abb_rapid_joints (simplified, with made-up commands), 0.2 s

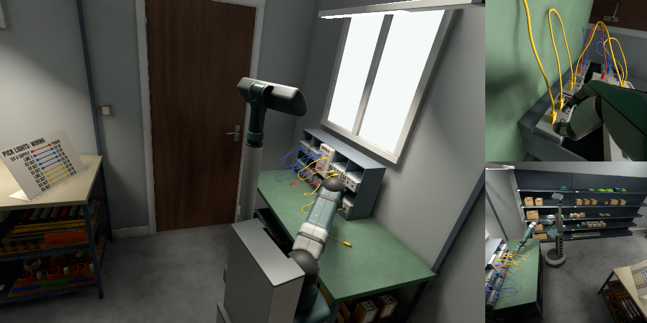R joints -34 58 73 -15 -70, 740 420 94, 84 -12 -53, 13 99 -2, 13, tips 15 26 124, 15 67 125, 7 43 73. Torso joints 637. Base. Camera -440 -445 918, 45 79 -41, 89 -45 10
MoveAbsJ [-33.6,58.3,73.0,-15.4,-70.5], v10, fine, tool0;
g_MoveTo 13.4;
Set_thumb [15.4,26.5,124.2];
Set_index [15.3,66.8,125.3];
Set_middle [6.5,43.0,73.3];
Set_torso [637.2];
Set_base [0.0,0.0,0.0];

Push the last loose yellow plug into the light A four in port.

MoveAbsJ [-34.6,54.0,78.0,-16.0,-70.5], v150, fine, tool0;
g_MoveTo 13.2;
Set_thumb [15.3,26.5,124.2];
Set_index [15.4,66.9,124.8];
Set_middle [6.6,44.0,74.1];
Set_base [0.2,0.0,0.0];
